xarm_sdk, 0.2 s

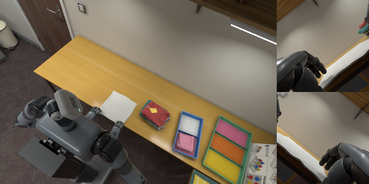R 310 -111 832, 71 5 -70, 70 5 72, 43, tips 17 17 124, 26 77 125, 6 77 125, -15 77 121. L 312 95 831, 71 -5 -70, -70 5 -71, 44, tips 17 -16 124, 26 -76 125, 6 -77 125, -15 -77 121. Base. Camera -33 -331 2115, 48 16 -86, 49 -86 11
right.set_servo_cartesian([310.2, -110.5, 832.2, 134.3, 0.0, 94.4])
right.set_gripper_position(385)
right.move_thumb(16.9, 16.8, 123.5)
right.move_index(26.3, 76.8, 124.8)
right.move_middle(5.6, 76.9, 124.7)
right.move_ring(-15.3, 76.8, 121.2)
left.set_servo_cartesian([312.1, 94.6, 830.6, -134.5, -0.1, -93.8])
left.set_gripper_position(389)
left.move_thumb(16.6, -16.2, 123.5)
left.move_index(26.2, -76.5, 125.1)
left.move_middle(5.6, -76.9, 124.7)
left.move_ring(-15.3, -77.1, 121.1)
base.move(0.0, 0.0, 0.0)

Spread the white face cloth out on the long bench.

right.set_servo_cartesian([315.0, -110.9, 828.8, 130.7, 0.2, 94.4])
right.set_gripper_position(386)
right.move_thumb(17.0, 16.6, 123.5)
right.move_index(26.0, 76.1, 124.4)
right.move_ring(-15.1, 76.6, 121.2)
left.set_servo_cartesian([316.7, 95.2, 827.3, -130.8, -0.3, -93.8])
left.move_thumb(16.8, -16.7, 124.3)
left.move_index(26.1, -76.6, 125.0)
left.move_ring(-15.0, -76.4, 121.1)
